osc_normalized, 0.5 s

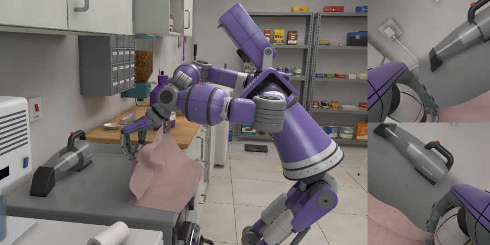R 505 87 152, -7 -1 -100, 99 16 -7, 0, tips 11 26 126, 20 36 96, 6 36 93, -13 68 122. L 510 450 154, 10 1 -99, -99 -12 -10, 0, tips 16 -39 125, 22 -52 126, 3 -47 126, -13 -47 122. Camera 175 1543 502, 15 -97 -21, -99 -16 2

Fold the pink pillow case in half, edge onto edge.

[0.000, 0.000, 0.000, 0.000, 0.000, 0.000, 1.00, 0.000, 0.000, 0.000, 0.000, 0.000, 0.000, 0.000, 0.000, 0.000, 0.000, 0.000, 0.000, 0.000, 0.000, 0.000, 0.000, 0.000, 0.000, 1.00, 0.000, 0.000, 0.000, 0.000, 0.000, 0.000, 0.000, 0.000, 0.000, 0.000, 0.000, 0.000]
